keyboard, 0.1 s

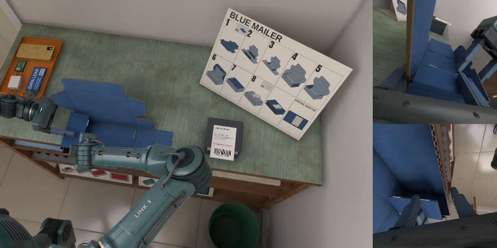R -327 923 312, -37 86 36, -13 34 -93, 59. L -366 912 409, 96 26 -12, -10 -11 -99, 88. Base. Camera 984, 1 92 40, 100 -1 0

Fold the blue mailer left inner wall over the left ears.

R> a1 z4 L> x1
